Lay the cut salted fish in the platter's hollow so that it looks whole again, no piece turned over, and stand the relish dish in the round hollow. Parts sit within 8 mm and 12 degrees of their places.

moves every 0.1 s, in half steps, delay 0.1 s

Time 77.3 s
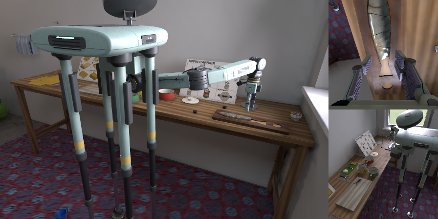C524 R621618524500600500552500586056e540569486

R442456545500476502500
R429462552500472502500
R421472554500468502500
R415484558500466502500
R415494558502466502500
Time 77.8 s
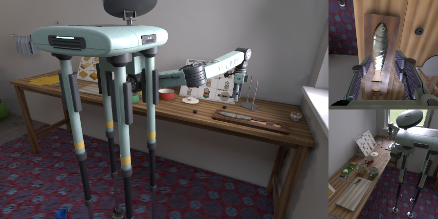C524 R603608538501600499528500596056e534564480

R415500558502466502500
R411500561500466502500
R413500559500468502500
R411500561502466502500
R413500559502466502500
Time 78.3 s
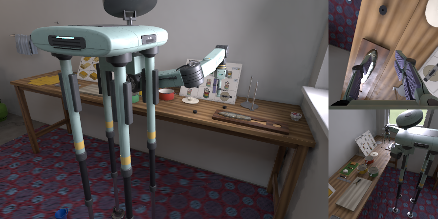C524 R578608553501600499496501600056e532564477

R413500561500466502500
R413500561500466502500e513492519
R411500563500466504500e517490527
R411500561500466504500e522494531
R411500561502466502500e524494537
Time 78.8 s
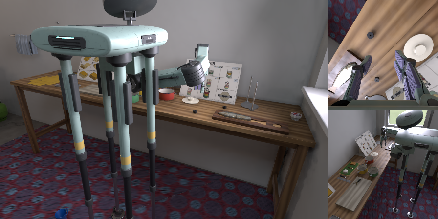C524 R554608569500600499465501594056e536562483

R411502561502464502500e526492543
R411502561500464502500
R411500559500466502500
R409500559502466502500
R411500557502466502500
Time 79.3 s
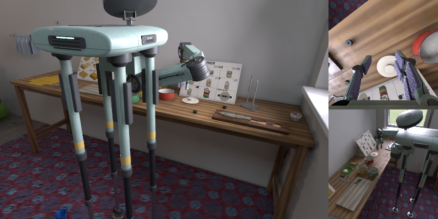C524 R529608585501600500436501577056e543559498

R411500555500464502500e524480581
R411500555500464500500
R407500555500466502500
R407500553500466502500
R411500551502466502500e516514613
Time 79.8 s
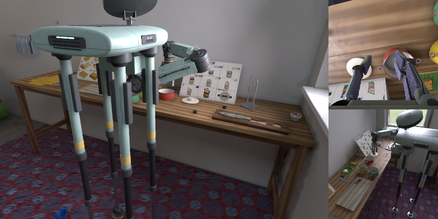C524 R503608599501600499414501552056e548553525

R411500551502464502500e510518618
R407500551500464502500
R406500549500464500500
R404500549502464502500e478508621
R408500547502466502500e474524621
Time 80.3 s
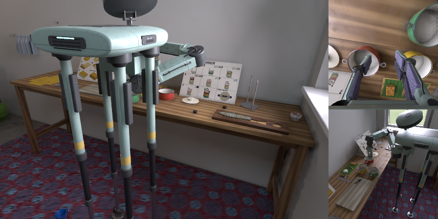C524 R477608612501600499402501520056e545555558

R408502545500466502500
R406502543500464500500
R402500545502462500500
R406500545502464502500
R406500543502466502500
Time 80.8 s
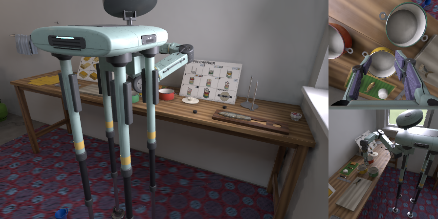C524 R451608624501600499401501485056e529556588

R406500543502466502500
R406500543500464502500
R406508543500462502500
R412518541502464500500
R424536536502468500500
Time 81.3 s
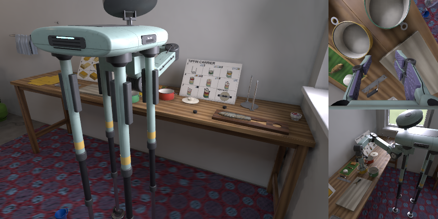C524 R424610635500600499412500452056e507558607

R436552533502470502500e446524537
R455554526502476502500e463526526
R471548518502482502500
R483536511502488502500
R490522507502494502500
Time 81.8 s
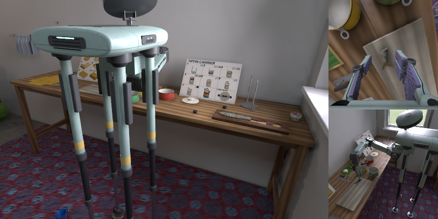C524 R410622642500600499425500433056e496565615

R496510502
hold
R500500500500500500500
hold
R500500500500500500491
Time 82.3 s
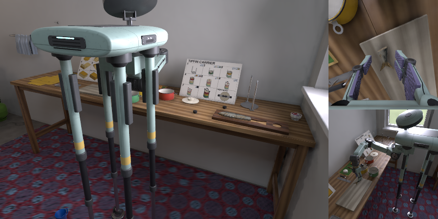C524 R409624642500600500427500432056e496566615

R500504500
R502512500
R502522502
R502530502
R502532502
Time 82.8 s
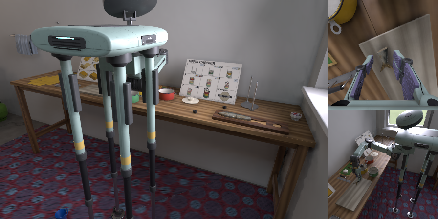C524 R410628642500600500427500432047e496568615

R502530502
R502524500
R500514500
hold
R500502500
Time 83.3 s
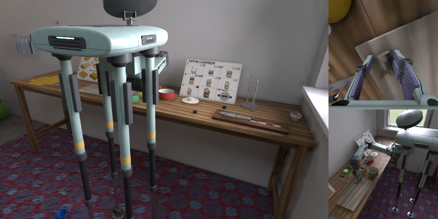C524 R410634643500600500427500432047e496570616

R500500500500500500475
hold
hold
hold
hold
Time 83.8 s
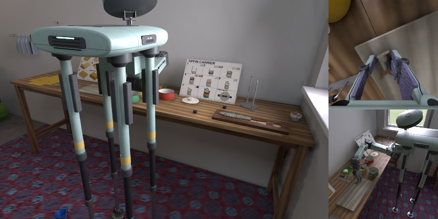C524 R410634643500600500427500432030e496570616

hold
hold
hold
hold
hold
R500492500
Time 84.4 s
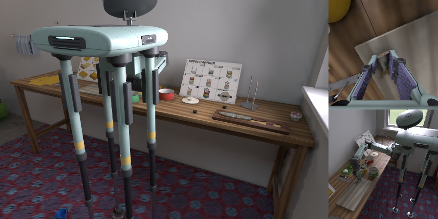C524 R410634643500600500427500432027e496570616

R502480500500502500500
R502462500500506500500
R502446500500506500500
R504430498500508500500
R510418495500512500500
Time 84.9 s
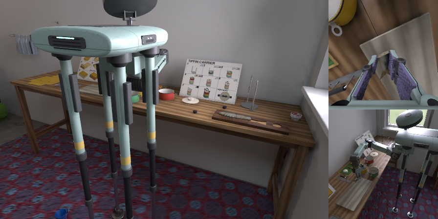C524 R411622642500600500423500436027e497564614

R531418486500522500500
R555430475498530500500
R576456464498534500500
R590482457498534498500
R598496455498536498500e587484433
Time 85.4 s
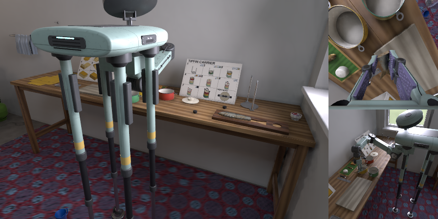C524 R427606635500600501409500459027e511556604

R598502455498538500500
R594502455498538500500
R598502453498538498500
R596500455498536498500
R598502455498536498500
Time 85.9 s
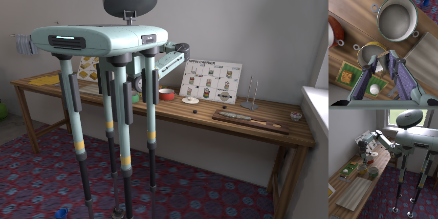C524 R454606623500600500400500493027e534555582

R596502455498536500500
R594502455500536500500e551508395
R594504455500536498500e542504390
R596502453498536498500
R596502451498536500500
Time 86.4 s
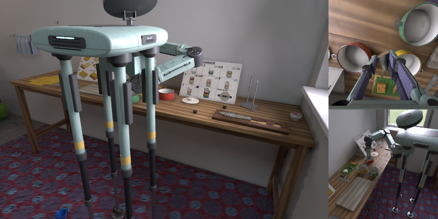C524 R480607611500600500404500528027e548558552

R594502451500536500500
R595502449500536498500
R593500449498534498500
R593502447498534500500e494518392
R591502447498534500500e480496389
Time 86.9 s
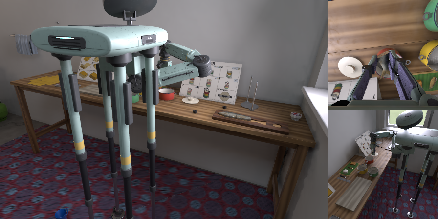C524 R506607598499600500418499558027e552565521

R593502445500534498500e468484387
R589500445500532498500e467494406
R591502445500534498500e470510415
R589502443500532500500e468510426
R589502443498532500500e458484430
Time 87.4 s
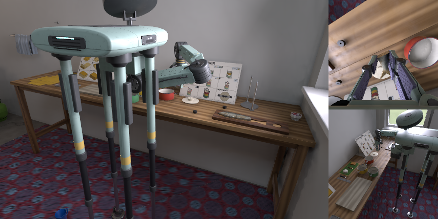C524 R532608583499600501441499581027e544565494

R589502443498532498500e459480440
R589504443500532498500e467498452
R589504445500532498500e474506457
R591506441500532498500
R585506442500530498500
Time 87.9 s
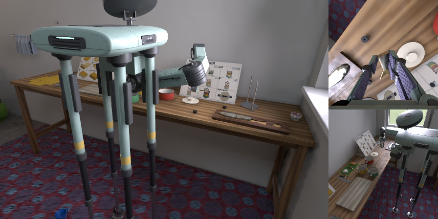C524 R557609567500600500468500595027e535564481

R587504441500532498500
R589504443498532500500
R587504443498530500500
R587504441500530498500
R587502441500532498500
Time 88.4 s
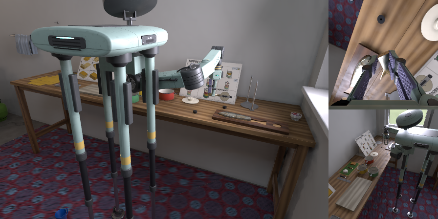C524 R582610551499600500498500600027e533567477

R587504443500532498500
R585504446498530498500
R589504441498532498500
R589504443500532498500
R585506446500530498500
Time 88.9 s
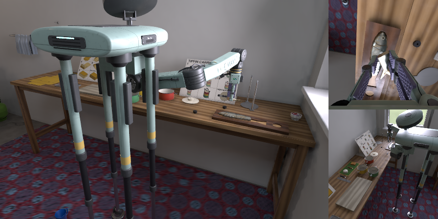C524 R606611535499600500529500596026e536568481

R585516446498530498500
R584528450498530496500
R576542456500528496500
R562550465500524498500
R547552474498518498500
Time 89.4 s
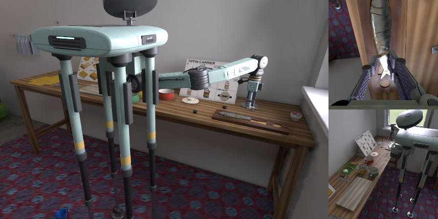C524 R627620521499600501553500585026e543572490

R535548484498512498500
R524534493500508498500
R514522495500504498500
R506510500
hold
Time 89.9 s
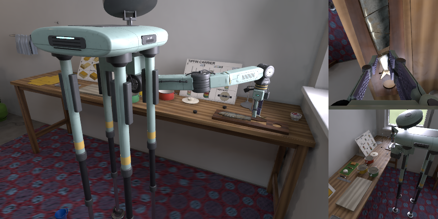C524 R633628518500600500559500581026e546576494

R500500502
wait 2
R500504500500502500500
R500508502
R498516500
R498522500
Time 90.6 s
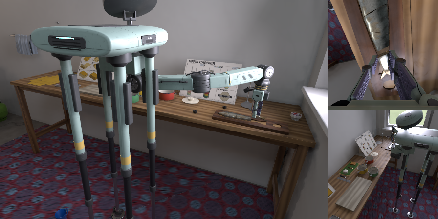C524 R633629518500600500560500580026e546577494

R498524500
R498524502500502500500
R498516500
R498510500
hold
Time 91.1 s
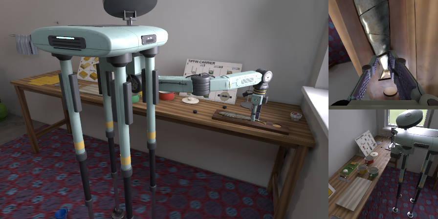C524 R632635518500600500561500580026e546580492

hold
R498502500
hold
R498502500
hold
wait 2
